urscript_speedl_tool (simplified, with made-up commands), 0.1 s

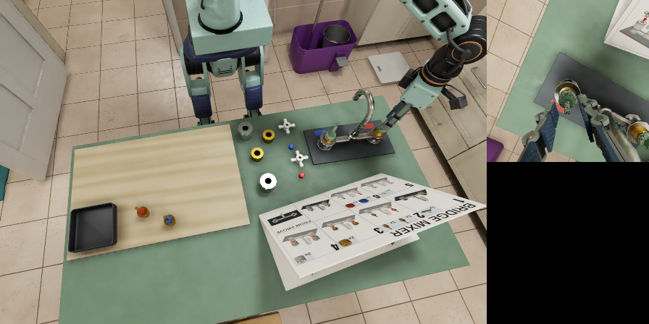R 444 635 413, 0 100 0, -60 0 -80, 33. Base. Camera 1639, 1 92 40, 100 -1 0

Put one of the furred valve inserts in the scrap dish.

speedl(in_tool([-0.002, 0.001, 0.054, 0.00, 0.00, 0.00]), a=5)
rq_move(193)
set_base([0.000, 0.000, 0.00])
